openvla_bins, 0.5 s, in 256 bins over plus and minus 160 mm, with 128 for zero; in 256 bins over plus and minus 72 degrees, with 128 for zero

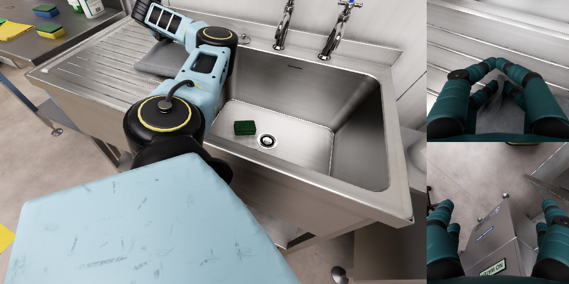R 427 301 109, 0 60 80, -34 -75 56, 112, tips 19 -66 131, 19 66 131, -19 66 131, -19 -66 131. L -185 -443 776, 7 -26 96, 100 7 -5, 0, tips 19 3 132, 19 -7 133, -19 -5 132, -19 13 131. Camera 1301, 0 -59 -80

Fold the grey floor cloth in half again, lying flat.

128 128 128 128 128 128 255 128 128 128 128 128 128 128 128 128 128 128 128 128 128 128 128 128 128 65 128 157 134 128 96 138 128 95 137 128 153 136
